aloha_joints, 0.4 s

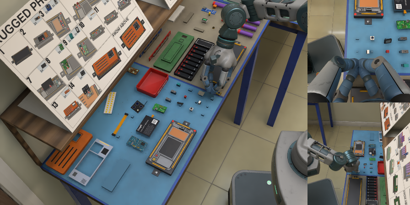R joints 114 -74 27 94 -55 54 75, 380 -235 59, 20 46 -87, 40 -85 -35, 2, tips 0 -10 158, 10 0 158, 0 11 158, -11 0 158. Torso joints 483. Base. Camera 434 551 1061, 12 -58 -81, -99 -10 -8
[1.998, -1.299, 0.477, 1.649, -0.954, 0.942, 1.316, 0.02, 0.000, -0.010, 0.158, 0.010, 0.000, 0.158, 0.000, 0.011, 0.158, -0.011, 0.000, 0.158, 0.483, 0.000, 0.000, 0.000]

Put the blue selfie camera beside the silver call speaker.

[1.960, -1.351, 0.434, 1.686, -0.921, 0.908, 1.372, 0.00, 0.000, -0.003, 0.154, -0.001, 0.000, 0.153, 0.000, 0.001, 0.152, 0.000, 0.000, 0.152, 0.483, 0.000, 0.000, 0.000]
